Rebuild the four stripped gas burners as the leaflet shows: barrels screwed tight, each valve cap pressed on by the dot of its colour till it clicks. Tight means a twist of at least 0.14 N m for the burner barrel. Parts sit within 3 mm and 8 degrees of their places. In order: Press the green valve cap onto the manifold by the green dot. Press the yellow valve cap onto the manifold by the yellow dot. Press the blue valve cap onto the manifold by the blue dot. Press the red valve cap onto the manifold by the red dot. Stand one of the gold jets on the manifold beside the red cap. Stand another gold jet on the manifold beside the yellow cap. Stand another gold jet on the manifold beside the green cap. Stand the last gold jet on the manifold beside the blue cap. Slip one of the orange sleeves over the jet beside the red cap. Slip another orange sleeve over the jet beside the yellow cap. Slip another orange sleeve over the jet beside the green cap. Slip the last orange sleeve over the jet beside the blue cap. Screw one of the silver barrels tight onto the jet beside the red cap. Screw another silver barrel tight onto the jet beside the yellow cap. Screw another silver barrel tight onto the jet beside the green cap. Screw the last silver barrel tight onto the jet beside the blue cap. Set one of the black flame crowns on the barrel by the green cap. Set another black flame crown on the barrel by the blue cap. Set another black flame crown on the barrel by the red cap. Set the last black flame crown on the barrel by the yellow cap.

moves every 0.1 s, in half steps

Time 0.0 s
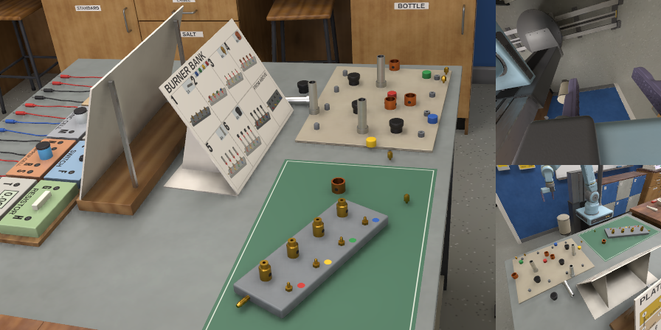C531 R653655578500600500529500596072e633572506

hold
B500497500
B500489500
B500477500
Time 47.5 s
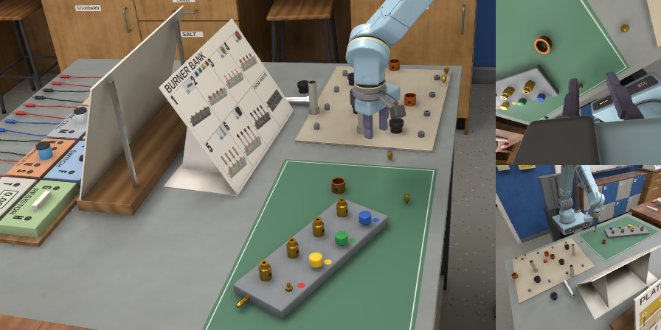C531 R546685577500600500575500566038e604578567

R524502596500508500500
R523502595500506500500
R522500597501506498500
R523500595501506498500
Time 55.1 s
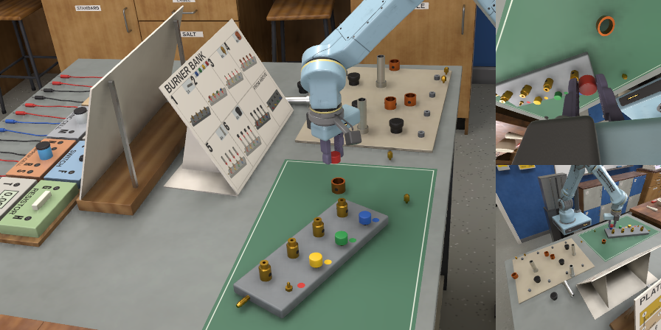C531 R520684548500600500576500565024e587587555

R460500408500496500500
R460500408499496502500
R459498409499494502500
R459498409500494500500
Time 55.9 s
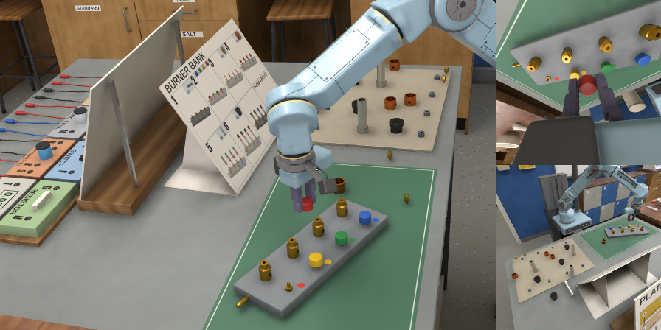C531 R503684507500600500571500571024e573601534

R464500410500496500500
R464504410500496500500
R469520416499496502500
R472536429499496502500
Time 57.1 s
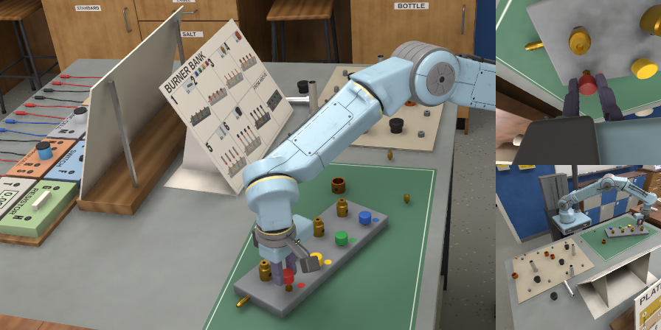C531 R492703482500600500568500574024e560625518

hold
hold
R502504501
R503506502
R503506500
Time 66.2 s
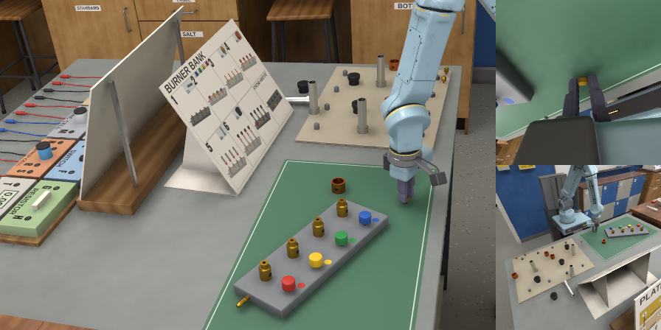C531 R559712550500600500569500573014e589585555

R501502498500494500500
R501500498500488500500
R501500498500478500500
R503500500500472500500
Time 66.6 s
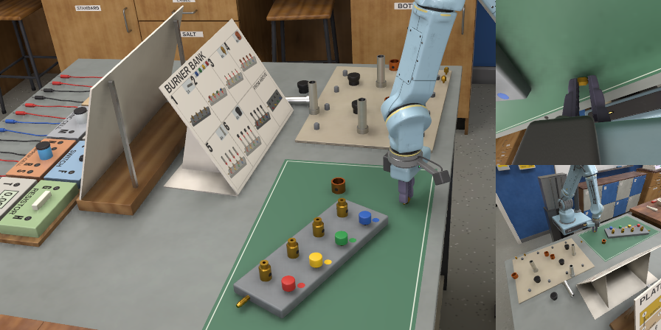C531 R560712550500600500561500579014e589585555

R503500500500468500500
R503500500500464500500
R503500500500464500500
R503500500500464500500
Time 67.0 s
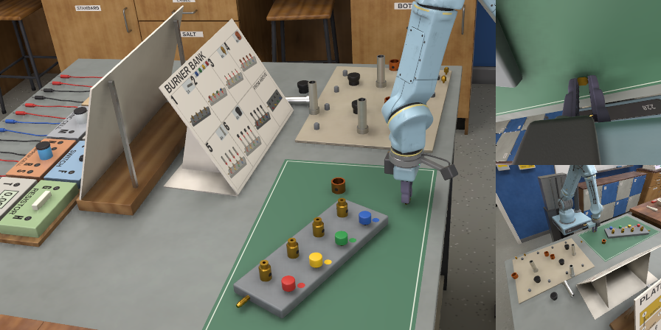C531 R560712549500600500536500593014e589585557

R503500500500464500500
R503500500500462500500
R503500500500464500500e498500516
R502500501500464500500e498502516
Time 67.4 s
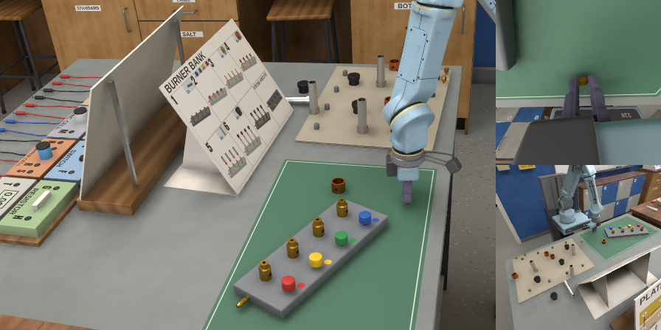C531 R561712549500600500508500600014e589585560

R502502501500468500500e499502512
R503502500500472500500
R503504500500480500500
R500504500500488500514
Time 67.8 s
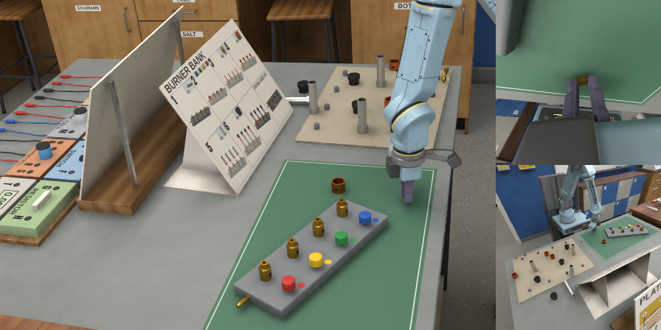C531 R561712549500600500490500599014e589586562

R500504500500496500512
hold
hold
hold
hold
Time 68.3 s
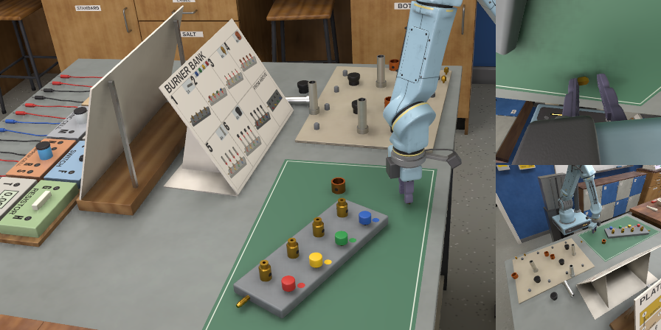C531 R561712549500600500488500599026e589586562

R500488500
R500470500
R499462502500504497500
R498466503496510495500
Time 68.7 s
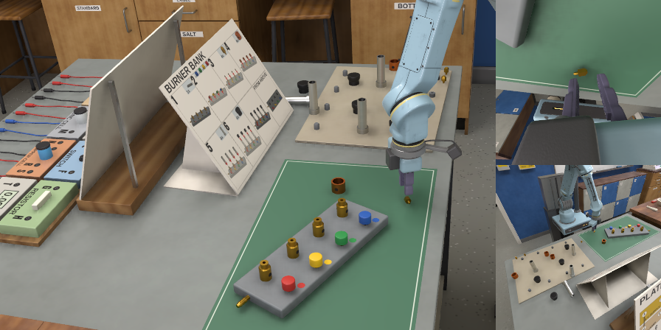C531 R561707550500600500489500599026e594583564

R498478503493518493500
R500492500491526489500
R500498500489530485500
R500500500489530485500
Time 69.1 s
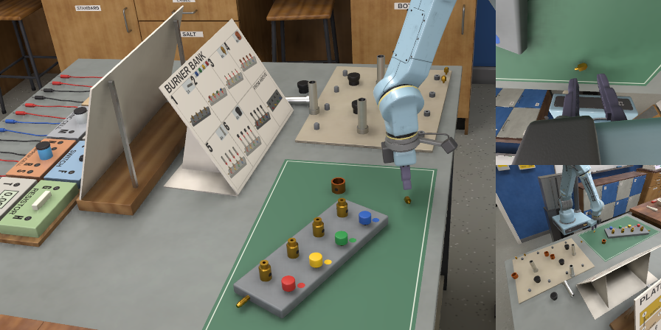C531 R561704550509599491511508599026e595583569

R500500500488530486500
R500500500488530486500
R500500500488530486500
R498498499489530487500
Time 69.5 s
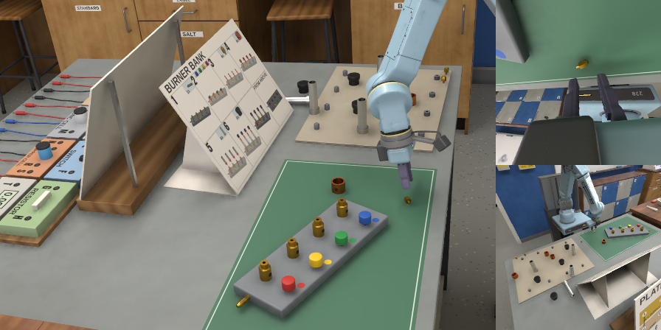C531 R561704550516597480534514593026e594586575

R498500499489530485500
R499502502489530485500
R497502500488530486500
R498500499488530486500
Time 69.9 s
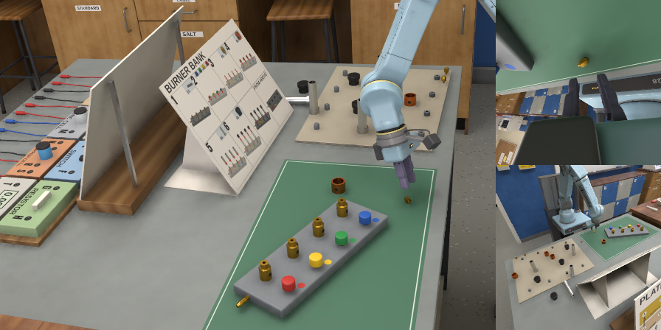C531 R561704550520593469554516583026e592588581

R497500500490530486500
R497500500490530486500e497514532
R498502499488530486500e497516535
R499502502488532486500e498514530
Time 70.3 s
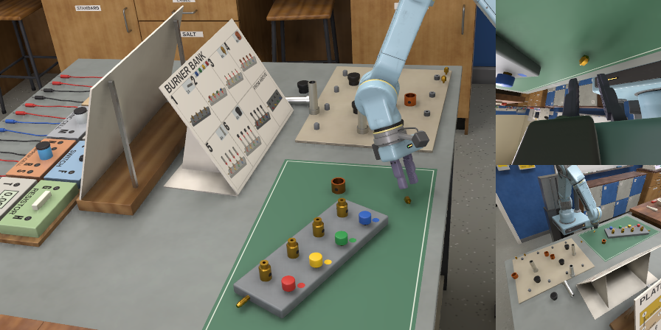C531 R560704550521587455575515564026e591591587

R498502499488532486500e499514526
R497500498488530486500e500514524
R497500500489530485500e501514526
R498500499490530486500
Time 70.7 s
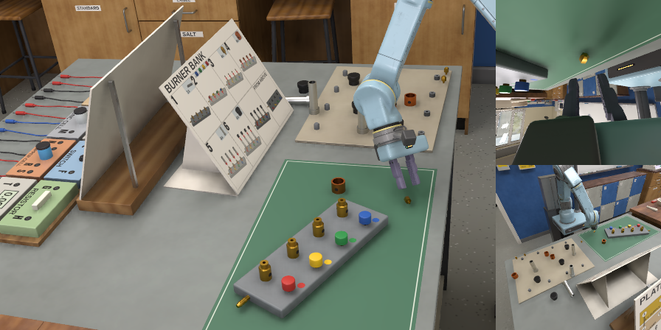C531 R559704550518580443589510544026e591594593

R496502499489530487500
R496502499488530486500
R497500500489528487500
R500500500491524489500
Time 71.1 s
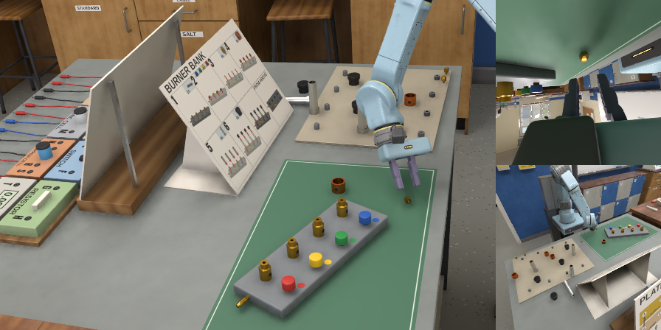C531 R559705549513575435597505525026e592597598

R500502500493522490500
R496504502493518493500
R496512502495510497500
R496520502
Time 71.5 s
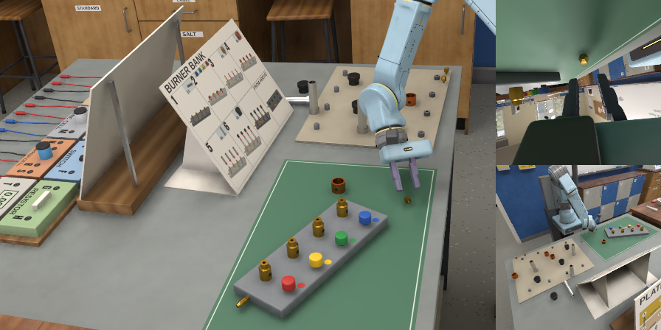C531 R558706550508571430599500512026e592599601

R499514502
R500504500
hold
hold
R503506502500502500500
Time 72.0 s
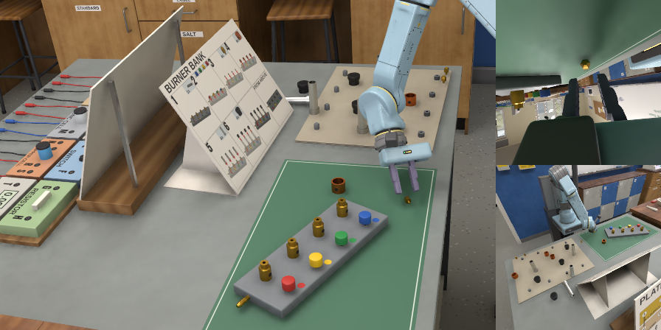C531 R558708550508571430599500512026e591601602

R508512503500504500500
R508516503500504500500
R505518503
R503518502
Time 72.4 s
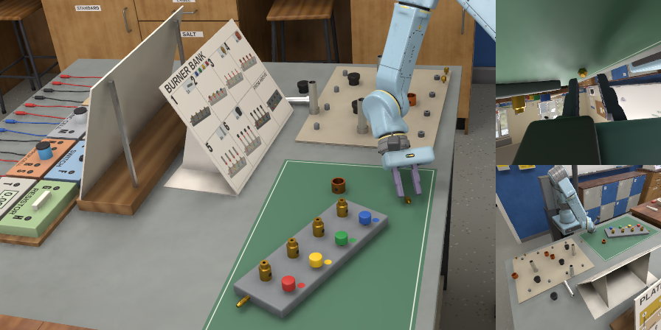C531 R559711551507571429600500510026e590603605

R500516500
R498512499
R500510500
hold
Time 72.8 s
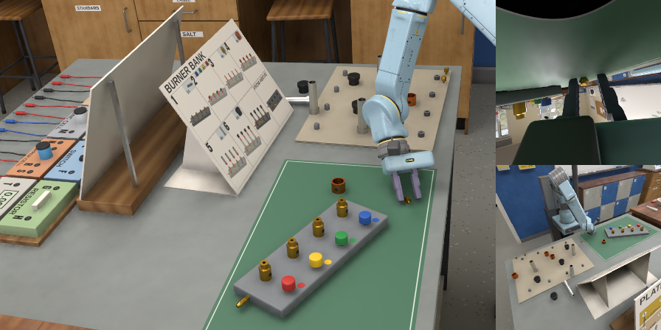C531 R559713551507570429600500510026e589605606

R500506500500500500490
R500506500500500500490
R500506500502500501490
R500506500503500500487
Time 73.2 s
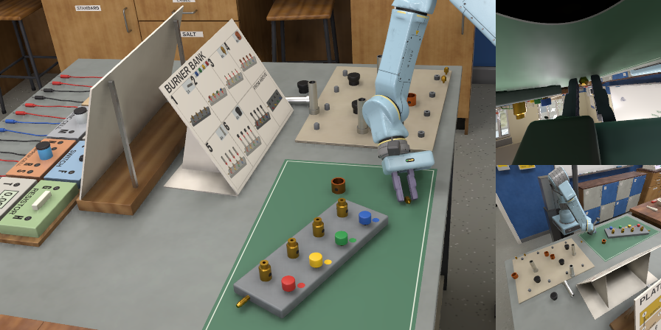C531 R559713551507570429600500510018e589605606

hold
hold
hold
hold
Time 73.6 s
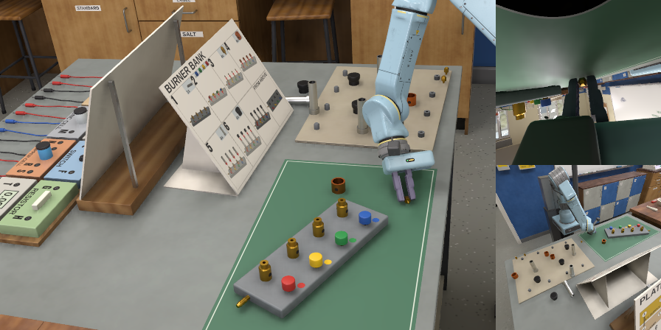C531 R560713551507571429600499510012e589605605

R498490499
R500470500
R503450500
R500440500
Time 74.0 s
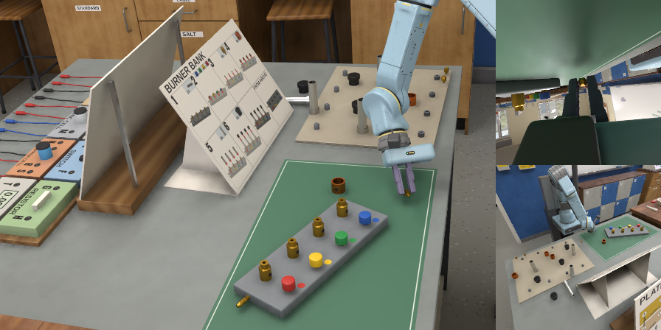C531 R560707551507571430600500510012e592600602

R498428499e545450471
R495420497
R482430487506498505500
R468446477516494509500
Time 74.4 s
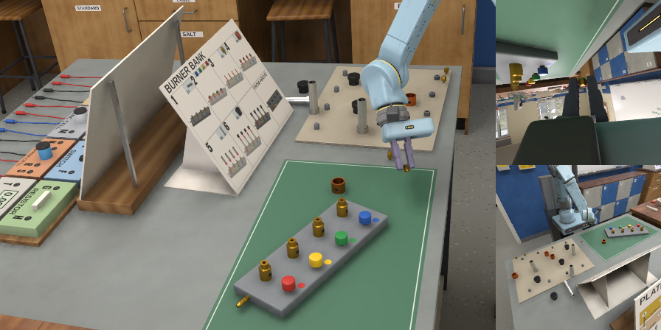C531 R558691550506573432600501510012e602588593

R457468467523490512500
R451486462528488515500
R445498456530488517500
R445502453531488515500
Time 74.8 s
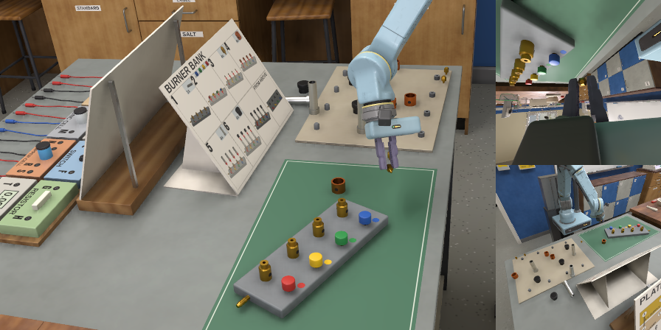C531 R547687541503585448598508520012e600583579

R445502453531488515500
R444502458533488516500
R444502458533488516500
R443500456531488515500
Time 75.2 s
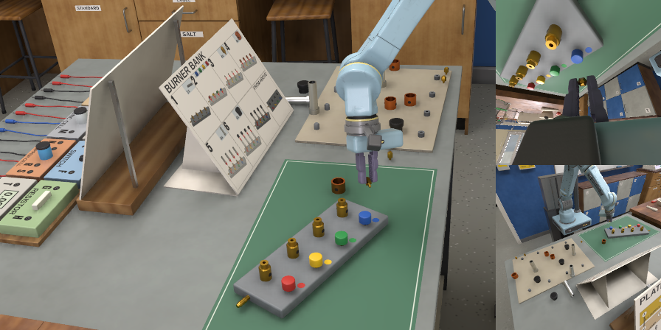C531 R535688532497595470594513531012e594583563

R444500458531488515500
R444498458533486516500
R444498455532486518500
R444500455530488517500
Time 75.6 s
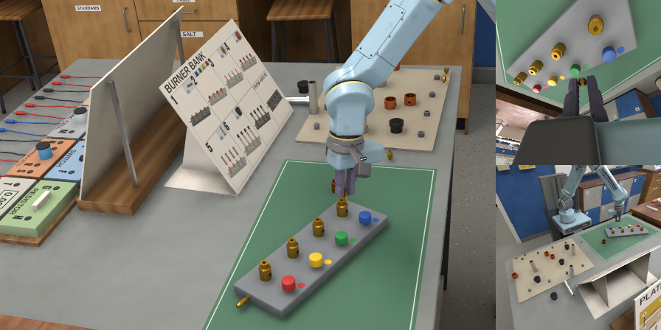C531 R523687522487599492588515544012e589585547

R443498456531488515500
R441498455533488516500
R441498455533488516500
R443498456533488516500
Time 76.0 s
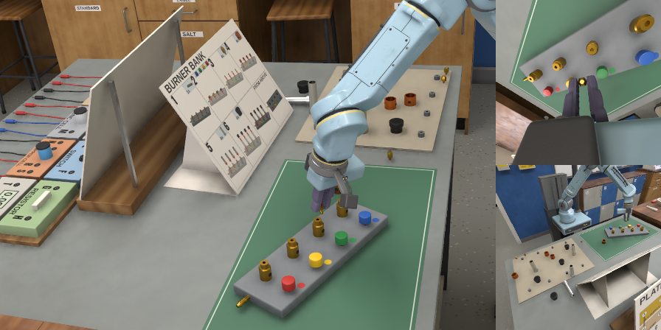C531 R510686512476596513582513556012e585591530

R443498456533488516500
R443498456533488516500
R443498456531488515500
R444500458531488515500e481552437
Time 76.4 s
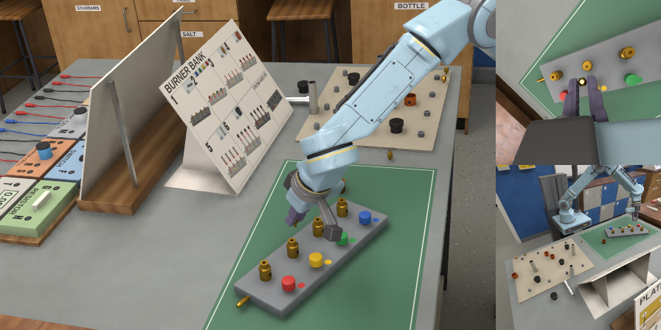C531 R497685502463587532575508566012e581600514

R446502459531488515500
R451502465529488514500
R459506471525490513500
R468514479517492510500
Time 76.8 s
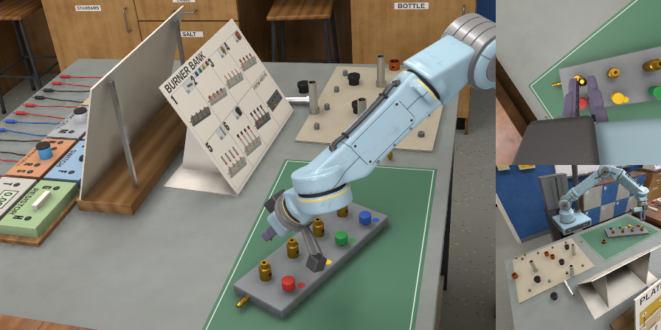C531 R487686493451574546569500573012e578612502

R478528486509496504500
R486538492
R492536497
R500524500
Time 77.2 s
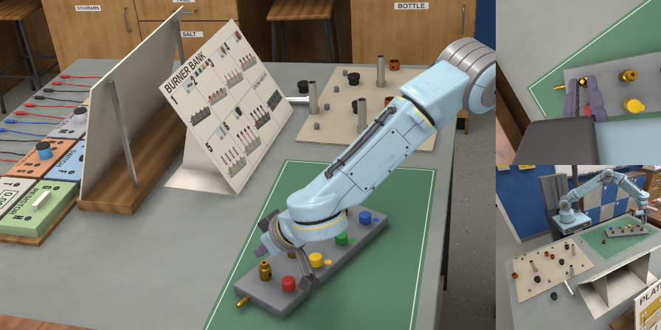C531 R483693491449571548567499574012e575619498

R502512501
hold
R500502500
hold
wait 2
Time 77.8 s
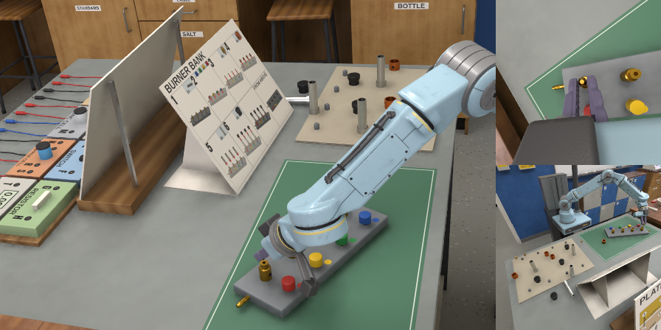C531 R483694491449571548567499574012e575620498

R502502501
R504504501
R503506500
R501506498
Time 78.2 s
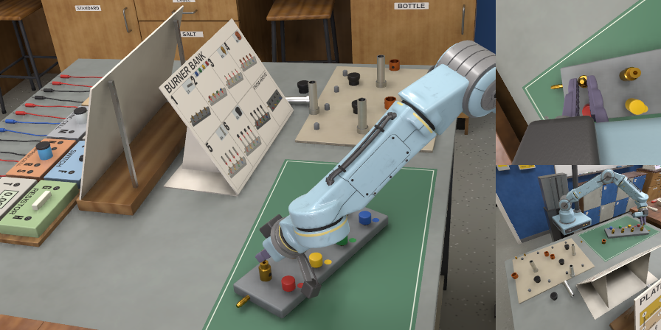C531 R484695491449571548567499574012e575620497

R500506500
R502504501
hold
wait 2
R498500499
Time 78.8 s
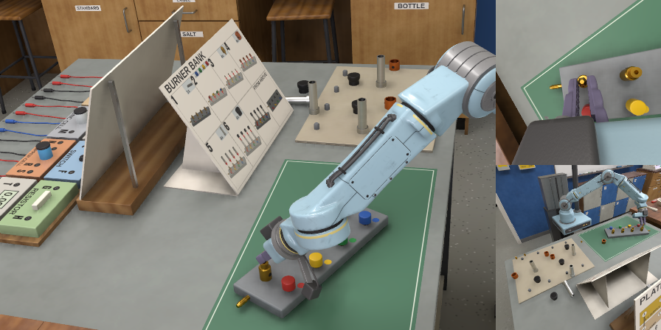C531 R484696492449571548567499574012e575620497

hold
R498502499
R501504498
R501504498
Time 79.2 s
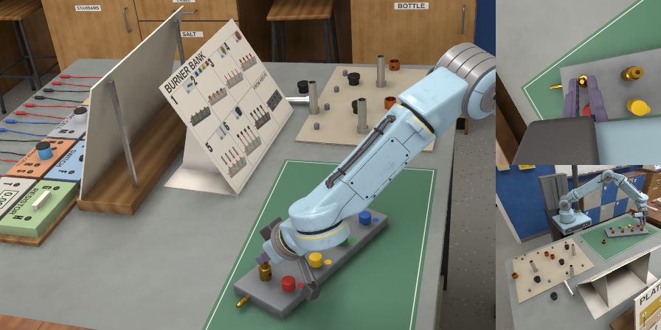C531 R484696491449571548567499574012e575620497

R500504500
R500504500500500500500
hold
hold
hold
R500502500
hold
R499502502
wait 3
R499502502
hold
hold
R499500502
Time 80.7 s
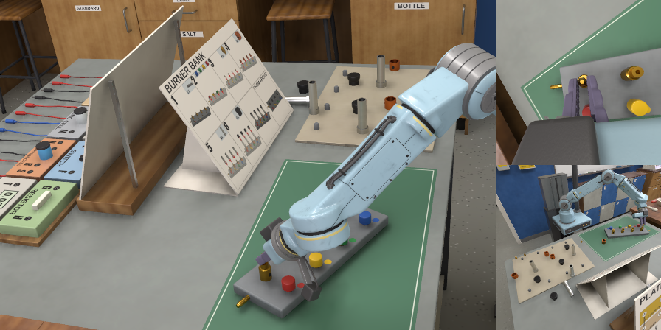C531 R484696491448571548567499574012e575621497

R499496502
hold
hold
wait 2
R500502500
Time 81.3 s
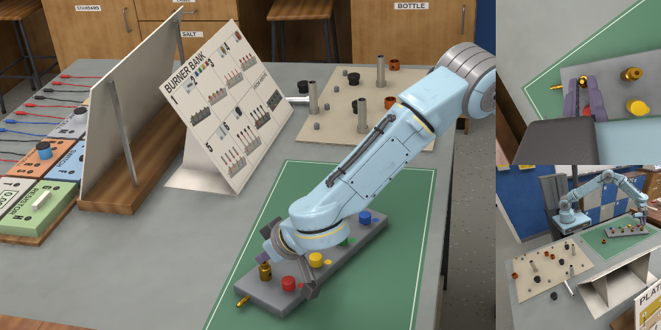C531 R484696491449571548567499574012e575620497

hold
R501504498
R501504498
hold
R500504500
hold
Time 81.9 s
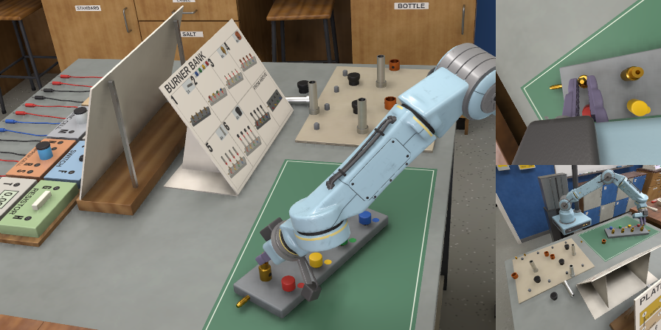C531 R484696491448571548567499574012e575621497

hold
R500502500
R500498500
R499498502
hold
R499500502
R500502500
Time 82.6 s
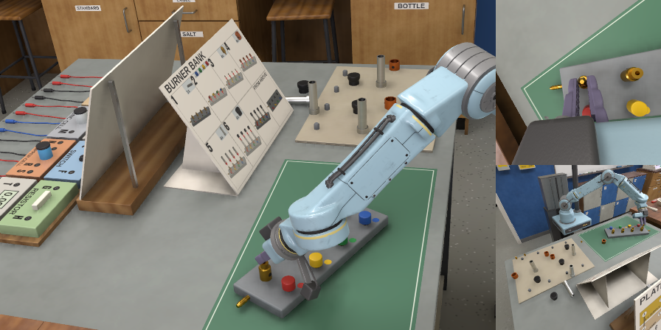C531 R484696492449571548567499574012e575620497

hold
R500504500
hold
R500502500
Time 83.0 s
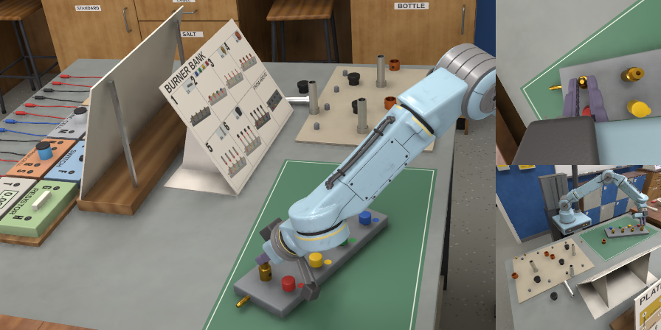C531 R484697492449571548567499574012e575621497

R500502500
hold
hold
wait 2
R501502498
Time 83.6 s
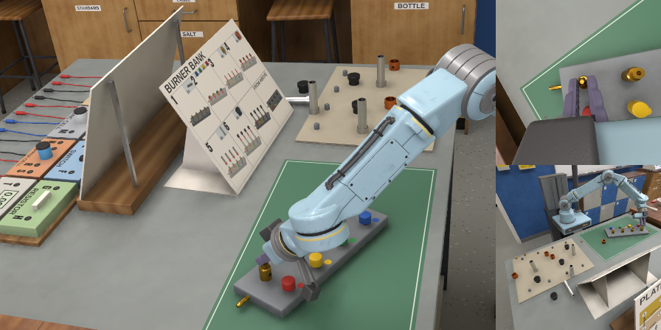C531 R484697492449571548567499574012e575621497

R501504498
R501506498
hold
hold
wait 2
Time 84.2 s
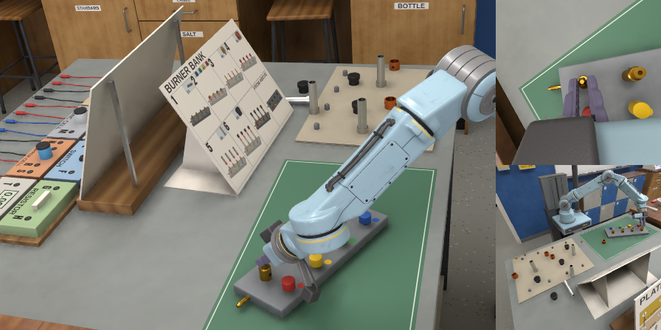C531 R484698492448571548567499574012e575621497

R501498498500500500514
R501498498500500500512
hold
hold
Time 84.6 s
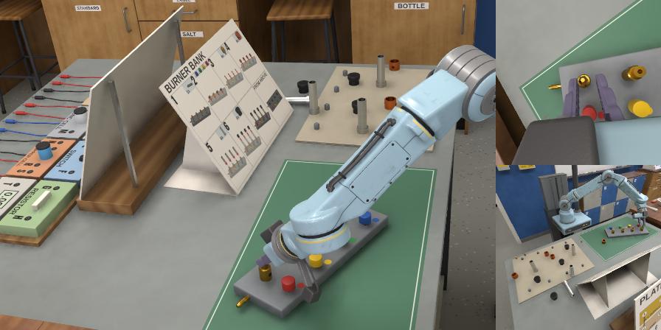C531 R484698491448571548567499574025e575621496

hold
R498500499
R495500497
hold
hold
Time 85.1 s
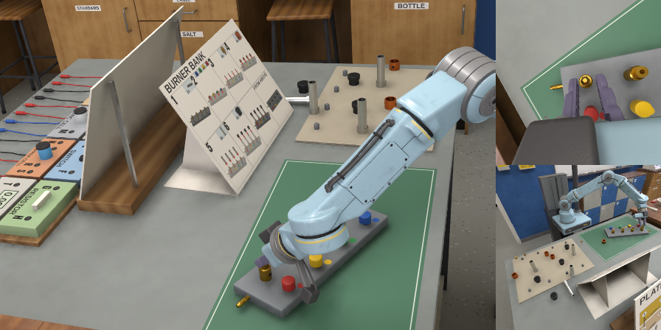C531 R483698491448571548567499574025e574622496

hold
R502484497
R507466497
R512452501
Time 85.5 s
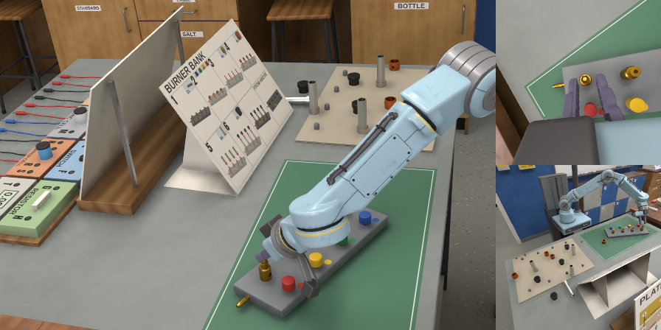C531 R484694490448571548567499574025e576620497

R519450511498500499503
R536462533495500494503
R551480556490502490497
R557494575487502488500
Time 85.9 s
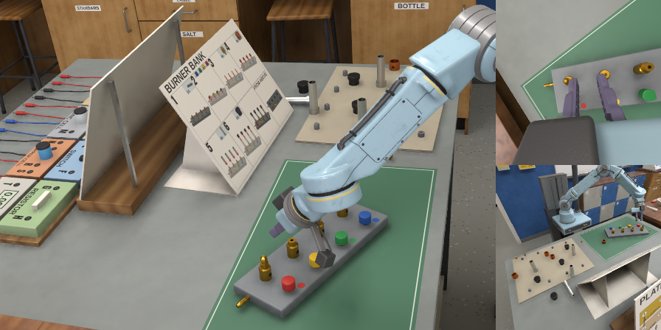C531 R491686497451575545567499574026e581608503

R558502584488500486500
R559504586488502486500
R558504584486502485500
R557502585488502486500e518452574
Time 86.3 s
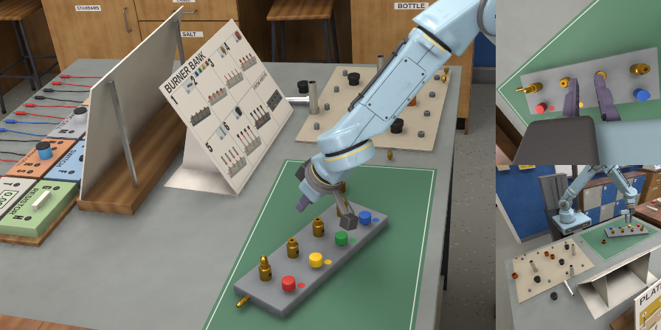C531 R506687518461584537568500573022e586595517

R557504588488500486500
R559504586488500486500
R561502586486502485500
R561504583486502485500
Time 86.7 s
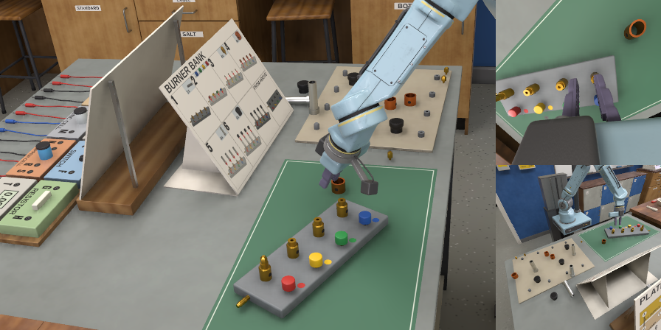C531 R519688537470591528569500573022e591586533

R559506586488502486500
R557504582488500486500
R558504581488500486500
R558502584488502486500
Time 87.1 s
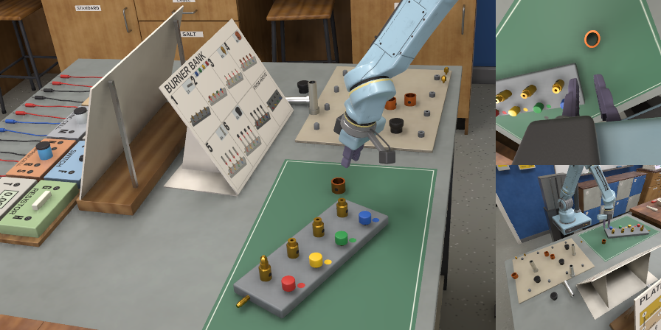C531 R532689555479596520569500572022e597580548

R557502582488502486500
R561502586486502485500
R561504583486500485500
R561504586488500486500
